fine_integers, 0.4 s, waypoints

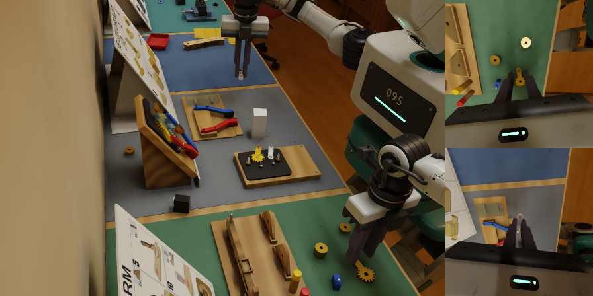R 308 -427 121, 0 0 -100, -93 36 0, 12. L 312 195 39, 0 0 -100, -100 -2 0, 30. Base. Camera 780 531 700, -31 -71 -64, -93 37 5
30802,-42745,12073,-17800,25859,9,1161,31206,19461,3870,-22449,21949,-47,2990,0,0,0

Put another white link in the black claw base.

36927,-28235,14147,-21118,23172,61,0,31216,19466,3866,-22456,21953,-51,2990,-15,2,-1
